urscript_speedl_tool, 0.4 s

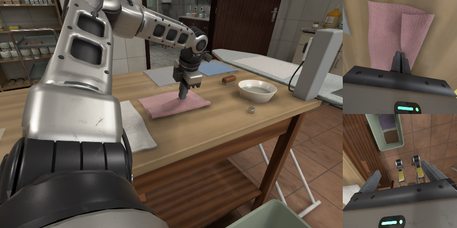R 296 122 121, 0 100 0, 46 0 -89, 110. L 41 294 617, -12 96 26, 41 29 -87, 2. Camera 1184, 0 52 85, 100 0 0

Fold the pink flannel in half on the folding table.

speedl(in_tool([0.000, 0.000, 0.000, 0.00, 0.00, 0.00]), a=5) # right
rq_move(0) # right
speedl(in_tool([0.000, -0.014, 0.007, 0.06, 0.00, 0.00]), a=5) # left
rq_move(255) # left
